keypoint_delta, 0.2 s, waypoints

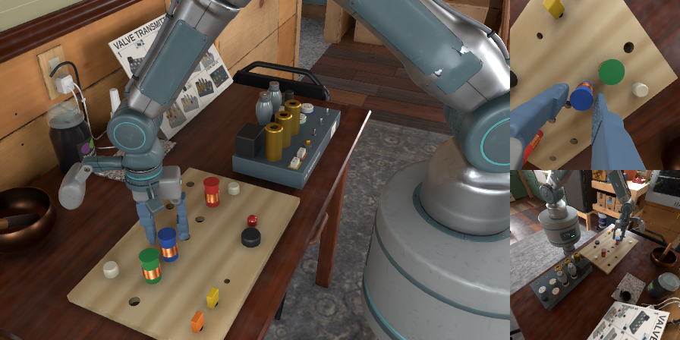R -192 616 625, -1 100 0, -100 0 -10, 43. Camera 696, 0 59 80, 100 0 0

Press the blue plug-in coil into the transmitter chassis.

R500512501
